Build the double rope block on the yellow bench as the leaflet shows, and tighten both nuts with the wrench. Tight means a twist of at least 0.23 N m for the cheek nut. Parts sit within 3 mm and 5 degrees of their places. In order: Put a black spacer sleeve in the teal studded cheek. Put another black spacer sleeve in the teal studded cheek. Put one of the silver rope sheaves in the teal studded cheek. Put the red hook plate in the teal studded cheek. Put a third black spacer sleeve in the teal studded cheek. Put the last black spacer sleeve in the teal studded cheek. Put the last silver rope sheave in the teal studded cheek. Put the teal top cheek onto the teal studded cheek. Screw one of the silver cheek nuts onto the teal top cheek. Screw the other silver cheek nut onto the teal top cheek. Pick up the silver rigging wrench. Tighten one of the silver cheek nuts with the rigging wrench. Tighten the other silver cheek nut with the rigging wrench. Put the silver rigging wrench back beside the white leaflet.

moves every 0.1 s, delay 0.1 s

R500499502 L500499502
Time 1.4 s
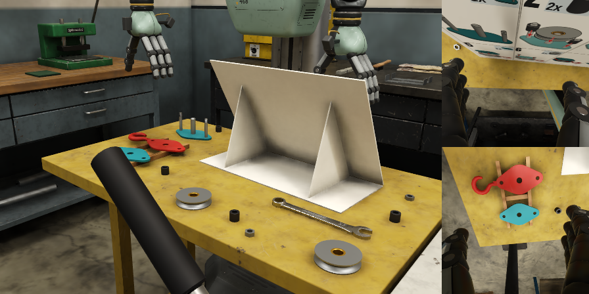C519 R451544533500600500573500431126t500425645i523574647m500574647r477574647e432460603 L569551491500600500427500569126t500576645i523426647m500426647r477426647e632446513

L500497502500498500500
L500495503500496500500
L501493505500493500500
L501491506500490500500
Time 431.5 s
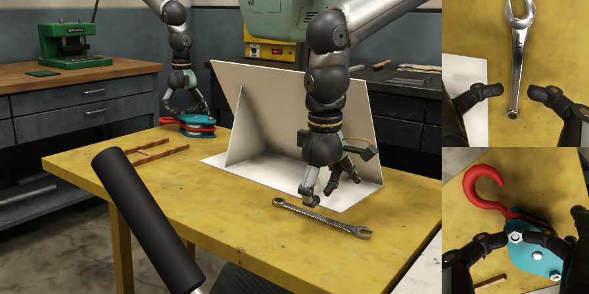C519 R470588588500600500592500539017t500481629i523578645m500516631r477577645e430485641 L549592437505600506433508426028t500524629i523400631m500478631r477397629e604485460

Ri500514492m500504500r500517491
Ri500513492r500516490
Ri500510493r500511492
R501500502499498500500i500509494r500507494
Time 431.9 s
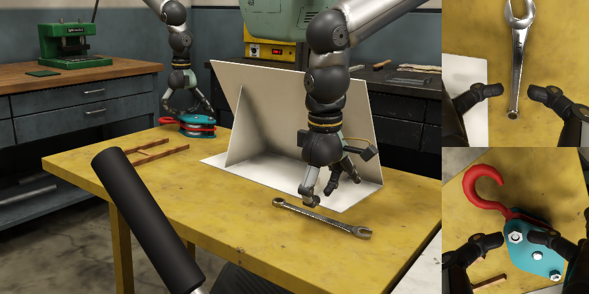C519 R470588588500600500592500539027t500477628i523592637m500522631r477595635e430485641 L549592437505600506433508426028t500524629i523400631m500478631r477397629e604485460

R501500502499489500500i500507495
R500500502500478500500
R500500501500464501500r500503497e500493494
R500499500500453501500i500501499
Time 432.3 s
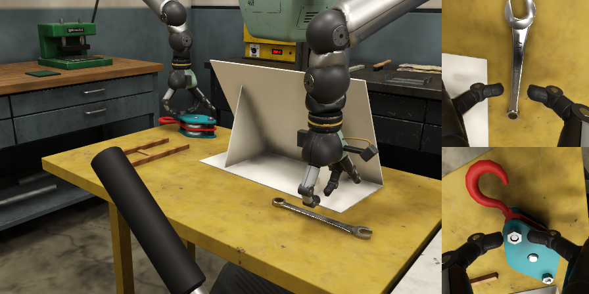C519 R470588588500600500584500554028t500476629i523602630m500522631r477600632e430484641 L549592437505600506433508426028t500524629i523400631m500478631r477397629e604485460

R501499500500450500500
R501499501500450500500
R501500502500448500500e500493495 L500499502
R501499501500448500500 Le496496498
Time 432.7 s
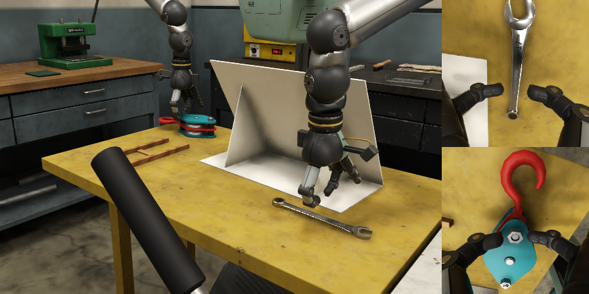C519 R470588588499600499525501597028t500476629i523601631m500522631r477600631e430482639 L549592437505600506433508426028t500524629i523400631m500478631r477397629e604486460

R500500501500449500500
R501500501500449500500e501493495
R500499501500449501500
R500500502500449500500
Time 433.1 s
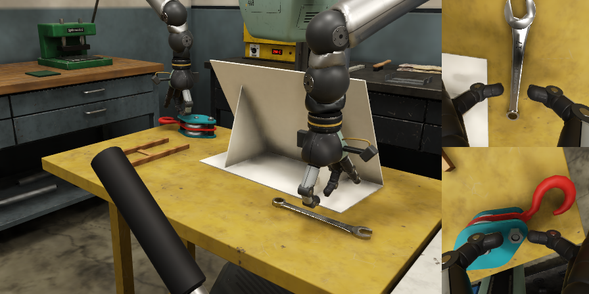C519 R469588588500600500449500586028t500476629i523601631m500522631r477600631e430478637 L549592437505600506433508426028t500524629i523400631m500478631r477397629e604485460

R500499501500449500500
R500500502500449500500e501492495
R501500502500449500500
R500499501500451500500
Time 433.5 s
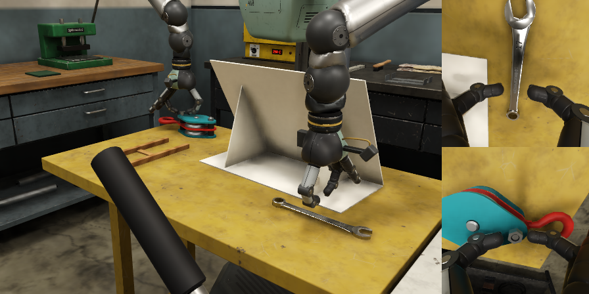C519 R469588588500600500403500524028t500476629i523601631m500522631r477600631e431475635 L549592437505600506433508426028t500524629i523400631m500478631r477397629e604485460

R500499501500459500500
R500499501500471500500
R500499502500485500500
hold
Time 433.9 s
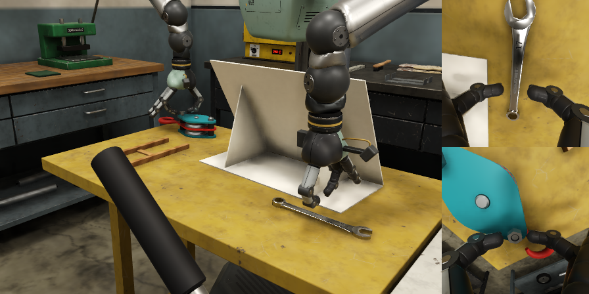C519 R469588588500600500407500463028t500476629i523601631m500522631r477600631e431473634 L549592437505600506433508426028t500524629i523400631m500478631r477397629e603485460

hold
R500500501499500500500
hold
R501499501500500500500
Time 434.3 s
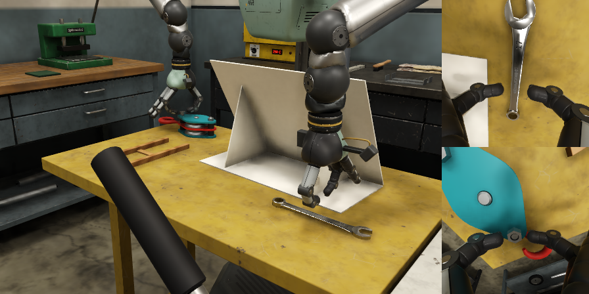C519 R469588588500600499408500460028t500476629i523601631m500522631r477600631e431473634 L549592437505600506433508426028t500524629i523400631m500478631r477397629e604485460

R501499501
hold
R501500502500499500500
Rt500502500m500498500r500502498
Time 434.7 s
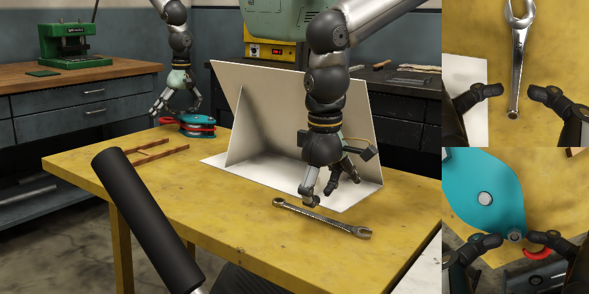C519 R469588588500600500409500460028t500476629i523601631m500522631r477600631e431473634 L549592437505600506433508426028t500524629i523400631m500478631r477397629e604485460

R501500501500499500500t500505500m500495500
Rm500495500
Rm500495500r500503497
Rt500503500m500495500
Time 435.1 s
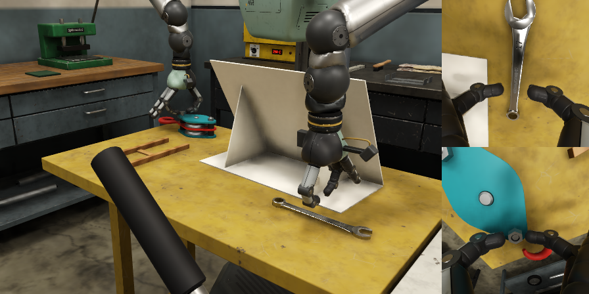C519 R469588588500600500409500458021t500479629i523601631m500519631r477599632e431473634 L549592437505600506433508426028t500524629i523400631m500478631r477397629e604485460

Rt500503500m500495500
Rt500503500m500495500
Rt500504500m500500499
Rt500499500m500499499
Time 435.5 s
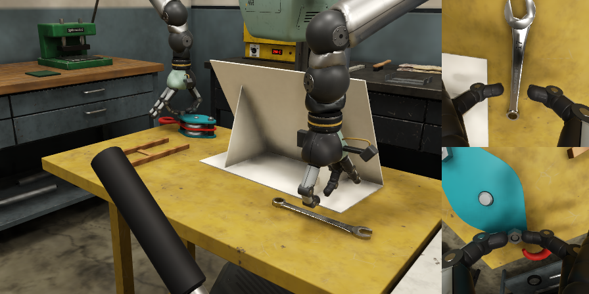C519 R469588588500600500409500458014t500482629i523601631m500514631r477599632e431473634 L549592437505600506433508426028t500524629i523400631m500478631r477397629e604485460

Rt500501499i500501499m500496498r500503497
Rt500502498i500498502m500492496r500499500
Rt500503498i500494505m500491496r500496503
Rt500504498i500492506r500494504
Ri500492506r500496503
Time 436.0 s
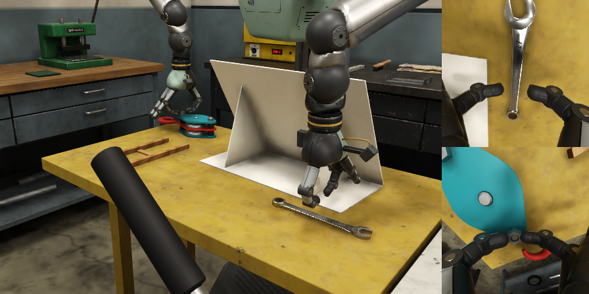C519 R469588588500600500409500458012t500483628i523598633m500513630r477594637e431473634 L549592437506600506433508426028t500524629i523400631m500478631r477397629e604485460

Ri500493505r500498501
Ri500493504
R501499502i500493504r500501500
hold
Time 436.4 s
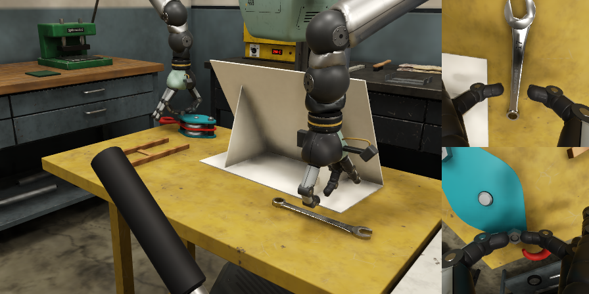C519 R469588588500600500409500458012t500483628i523588640m500513630r477586642e431473634 L549592437505600506433508426028t500524629i523400631m500478631r477397629e604485460

Ri500494503
R501499502500501500500i500494503r500500499
R501499502500506500500i500494503r500497501
R501499502499513500500i500495502r500496502e501499499
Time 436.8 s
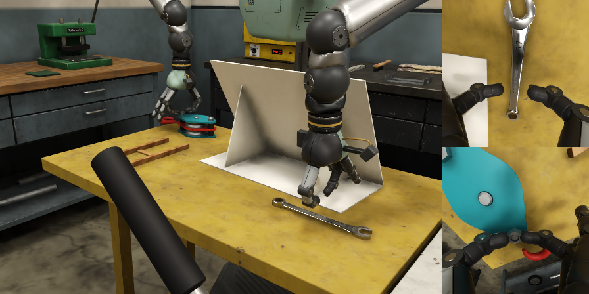C519 R469588588500600500408500460012t500483628i523582643m500513631r477588640e431473634 L549592437505600506433508426028t500524629i523400631m500478631r477397629e604485460

R502499502499521500500r500493504
R502499501500527500500
R502500502500529500500
R502500502500530500500r500497501
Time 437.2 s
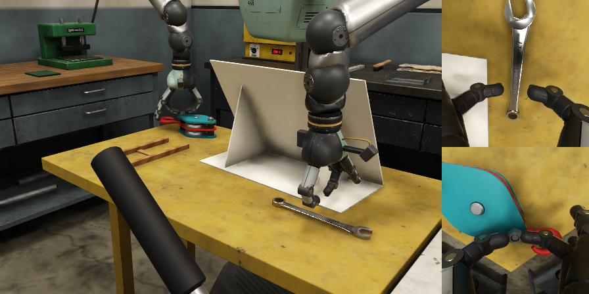C519 R469588588500600500400500493012t500483628i523577645m500514631r477581644e431473634 L549592437505600506433508426028t500524629i523400631m500478631r477397629e604485460

R502499502500530500500m500492496
R502499502500530500500
R502500502500529500500r500499500
R502500501499530500500
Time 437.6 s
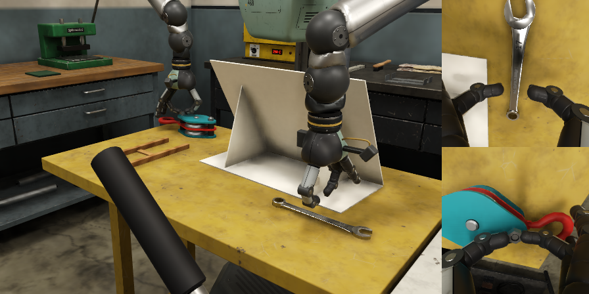C519 R469588588500600500407500537012t500483628i523577645m500514631r477579645e430476636 L549592437505600506433508426028t500524629i523400631m500478631r477397629e604485460

R501499501499530500500e500503501
R501499501500529500500
R501500501500530500500
R501500501500531500500
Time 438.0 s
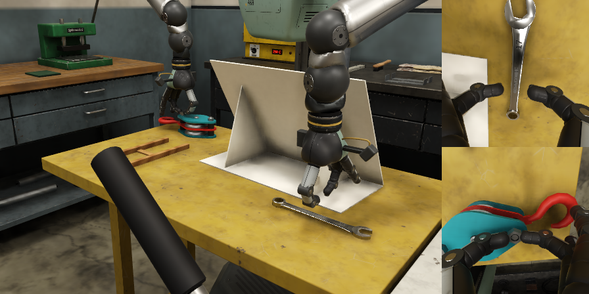C519 R469588588500600500432500573012t500483628i523577645m500514631r477578645e430477637 L549592437505600506433508426028t500524629i523400631m500478631r477397629e604485460

R501499501500530500500
R501499501499529500500
R501499501499530500500e500502501
R501499501500529500500
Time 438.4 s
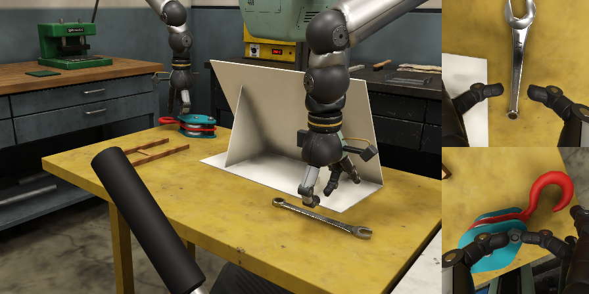C519 R469588588500600499472501596012t500483628i523577645m500513631r477578645e430480638 L549592437506600506433508426028t500524629i523400631m500478631r477397629e604485460

R501499501500529500500
R500499501500529500500
R500499501500530500500
R501499501500529500500
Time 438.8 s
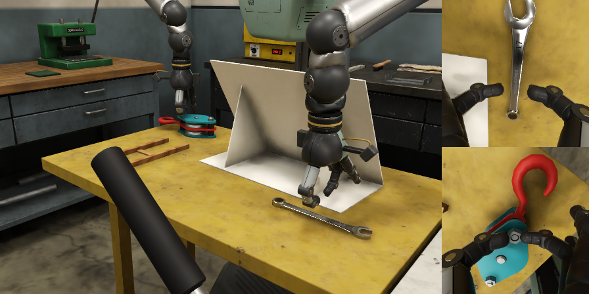C519 R470588588500600499517501599012t500483628i523577645m500513631r477578645e430481639 L549592437505600506433508426028t500524629i523400631m500478631r477397629e604485460

R501499501500529500500
R500499501500529500500e500501499
R500499501500529500500
R500499501500530500500
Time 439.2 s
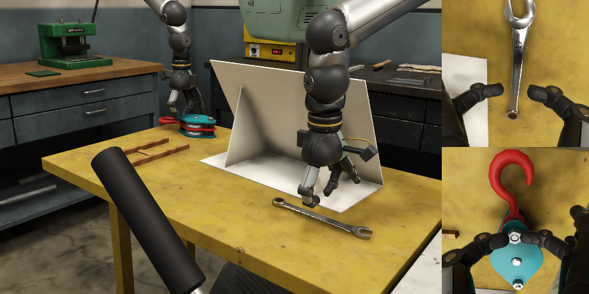C519 R470588588500600499558500582012t500483628i523577645m500513631r477578645e430483640 L549592437506600506433508426028t500524629i523400631m500478631r477397629e604486460

R500499501500530500500
R500499501500528500500
R500499501500523500500
R500499501500516500500
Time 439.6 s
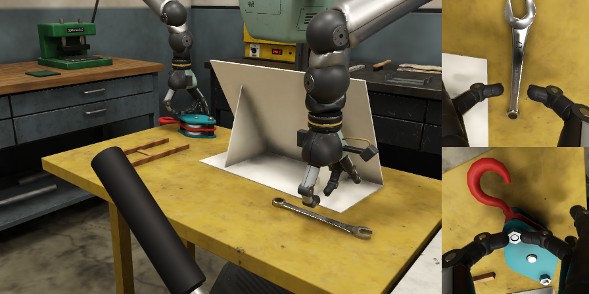C519 R470588588500600500587500549012t500483628i523577645m500513631r477578645e430484641 L549592437505600506433508426028t500524629i523400631m500478631r477397629e604486460

R500499501500508500500
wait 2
Rt500502499m500494497
Rt500501499m500498499
Rt500499500m500501500
hold
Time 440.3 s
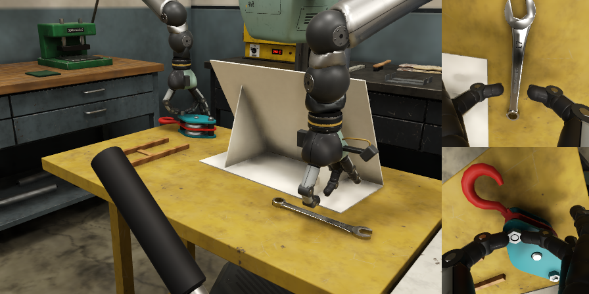C519 R470588588500600500592500540014t500483628i523577645m500514631r477578645e430485641 L549592437505600506433508426028t500524629i523400631m500478631r477397629e604486460

Rt500499500
Rt500498500m500500499
Rt500496500m500503499
Rt500493500i500508496m500508499r500508496
Rt500495500i500514492r500514493
Ri500514492m500505500r500514492
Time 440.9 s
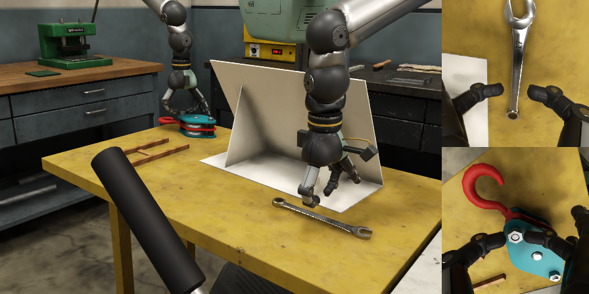C519 R470588588500600500592500540023t500478628i523581643m500520630r477581643e430485641 L549592437505600506433508426028t500524629i523400631m500478631r477397629e604486460

Ri500516490m500501500r500513491
Ri500512492r500512491
R500500502500499500500t500500501i500510493
R500500502500490500500t500500501
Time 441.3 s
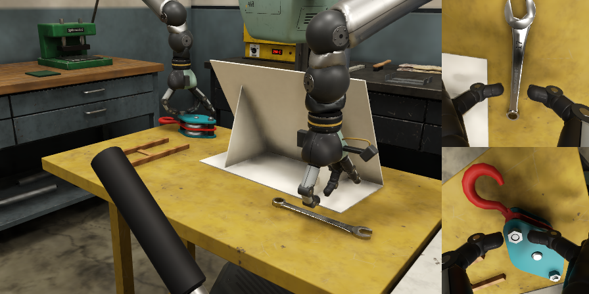C519 R470588588500600500592500540028t500476628i523598633m500522630r477598633e430485641 L549592437505600506433508426028t500524629i523400631m500478631r477397629e604486460

R501499501500478500500r500503497e501494496
R501499501500464501500
R500500501499454501500i500501499
R501500501500450500500
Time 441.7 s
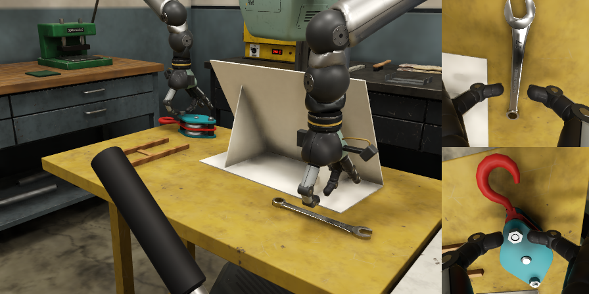C519 R470588588499600500568501574028t500476629i523601631m500522630r477602629e430483640 L549592437505600506433508426028t500524629i523400631m500478631r477397629e603485460

R501499501500448500500i500502498e500493495
R501500501500447500500
R501500501500448500500
R500499502500449500500e501492495
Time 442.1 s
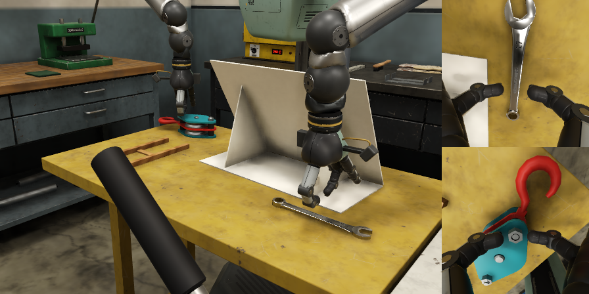C519 R470588588500600500494500600028t500476629i523601631m500522630r477602629e430481638 L549592437505600506433508426028t500524629i523400631m500478631r477397629e603485460

R500499501500449500500
R500499501500449500500
R500499501500449500500
R500499501499448500500e501491497
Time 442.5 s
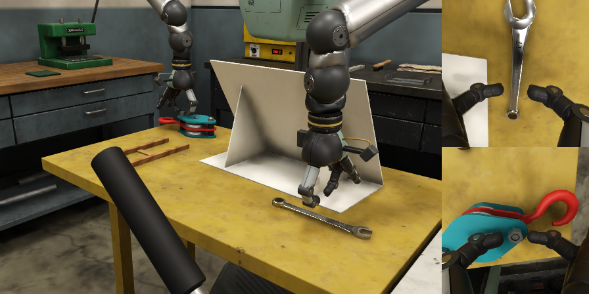C519 R469588588500600500425500567028t500476629i523601631m500522630r477602629e430478637 L549592437505600506433508426028t500524629i523400631m500478631r477397629e604485460

R500500502499449500500
R501499502500448500500
R501499501500450501500
R501500501500460500500e501493495
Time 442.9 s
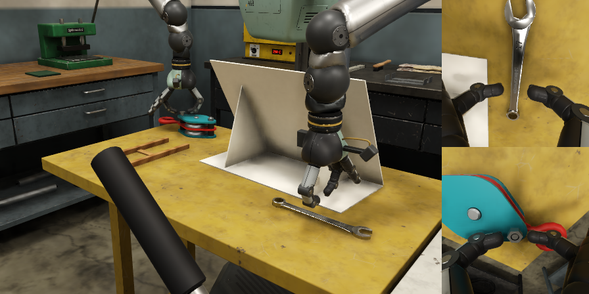C519 R469588588500600499400500494028t500476629i523601631m500522630r477602629e431474635 L549592437505600506433508426028t500524629i523400631m500478631r477397629e604486460

R501500502500471500500
R500499502500485500500
hold
hold
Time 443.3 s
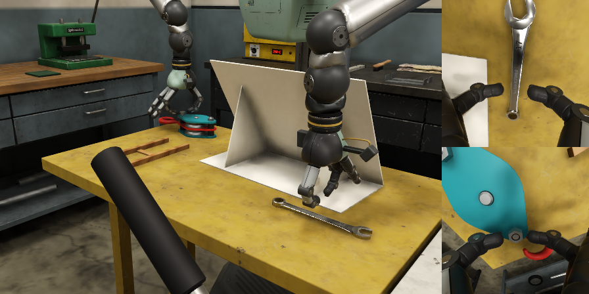C519 R469588588500600500409500459028t500476629i523601631m500522630r477602629e431472634 L549592437505600506433508426028t500524629i523400631m500478631r477397629e604485460

hold
R500501501500499500500
Rt500502500i500502498m500498500
R501501501500499500500t500505500m500495500
hold
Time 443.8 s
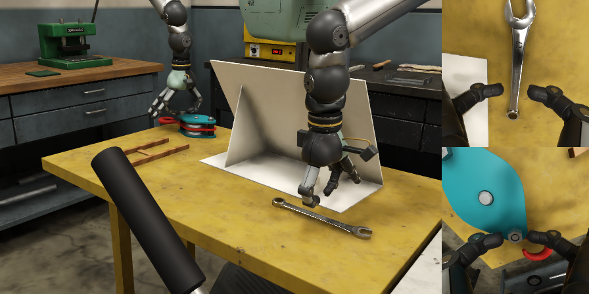C519 R469588588500600500409500458027t500476629i523601631m500522630r477602629e431472634 L549592437505600506433508426028t500524629i523400631m500478631r477397629e604485460

R500499501t500504500m500495500
R500499501t500503500m500495500
Rt500503500m500495500
Rt500503500m500495500
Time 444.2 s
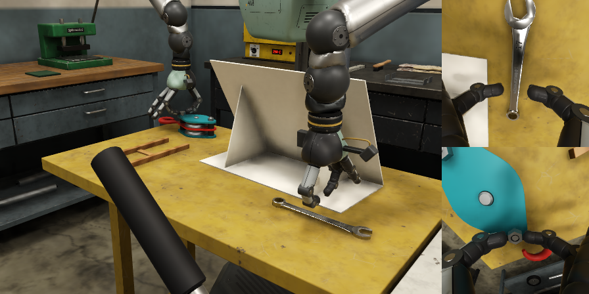C519 R469588588500600500410500457017t500481629i523600631m500516630r477602629e431472634 L549592437505600506433508426028t500524629i523400631m500478631r477397629e604485460

Rt500504500m500501500
Rt500500499i500502498m500498499
Rt500501498i500501499m500495497r500499502
Rt500502497i500497503m500491496r500496504
Ri500494505m500492496r500494505
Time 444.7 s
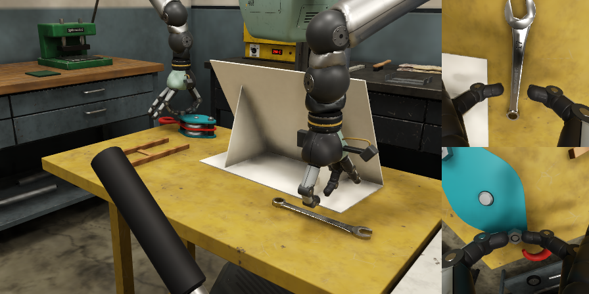C519 R469589588500600500409500457014t500483629i523600632m500514630r477602629e431472634 L549592437505600506433508426028t500524629i523400631m500478631r477397629e604485460

Rt500504498i500493506r500494505
Ri500493505m500493497r500494505
Ri500494504r500494505
R501499502500501500500i500495503r500493505
